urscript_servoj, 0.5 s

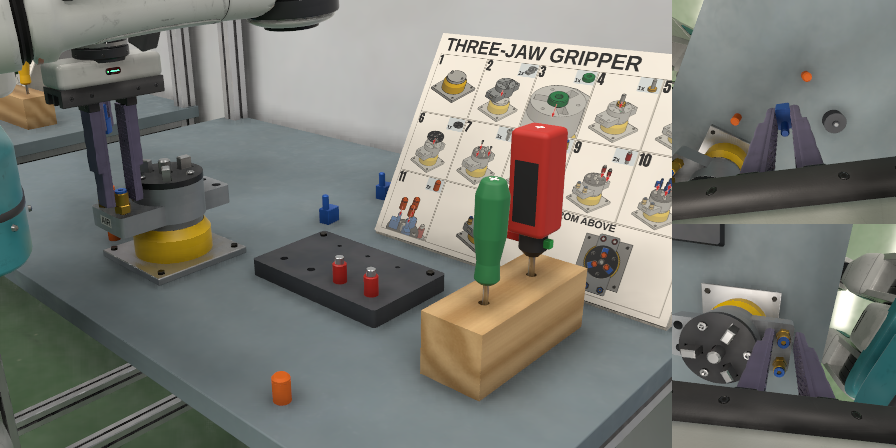R joints 93 3 -89 117 93 -90 10, 257 43 115, 0 -1 -100, -97 -23 1, 26. L joints 87 79 -75 138 97 -98 23, 302 298 148, 2 1 -100, 59 81 2, 17. Torso joints 385. Base. Camera 53 -853 414, 46 81 -37, 86 -50 -3
servoj([1.6236, 0.0548, -1.5583, 2.0375, 1.6314, -1.5671, 0.1800]) # right
rq_move(203) # right
servoj([1.5172, 1.3765, -1.3140, 2.4037, 1.6963, -1.7116, 0.4026]) # left
rq_move(220) # left
set_torso([0.385])
set_base([0.000, 0.000, 0.0000])

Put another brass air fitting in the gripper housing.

servoj([1.6029, 0.0572, -1.5438, 2.0327, 1.6213, -1.5855, -0.4357]) # right
rq_move(255) # left
set_base([0.000, 0.000, 0.0001])
